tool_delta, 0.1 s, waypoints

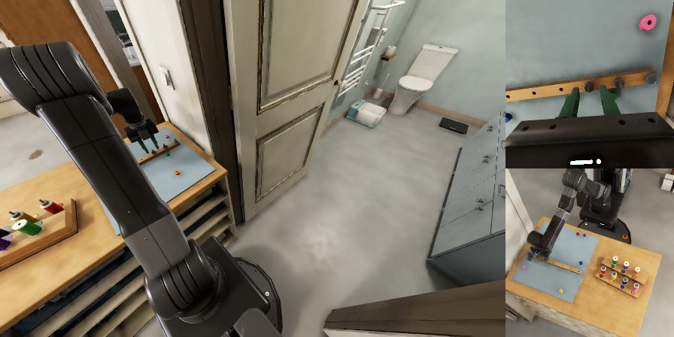R -455 520 587, 0 100 0, 74 0 67, 35. Base. Head -45 48. Camera 576, 0 75 67, 100 0 0

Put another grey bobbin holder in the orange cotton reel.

R500499503500501500500 B500500500 E502499
